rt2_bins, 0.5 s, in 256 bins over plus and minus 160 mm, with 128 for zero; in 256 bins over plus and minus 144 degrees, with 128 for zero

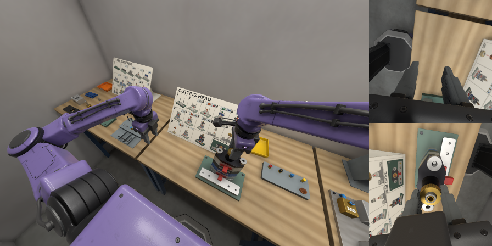R 421 -7 229, 0 0 -100, -95 -32 0, 36. L 335 335 200, 0 0 -100, 100 0 0, 42. Base. Camera 119 40 652, 59 33 -73, 49 -87 0

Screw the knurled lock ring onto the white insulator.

0 128 128 128 128 128 126 117 128 128 128 128 128 128 141 128 128 128
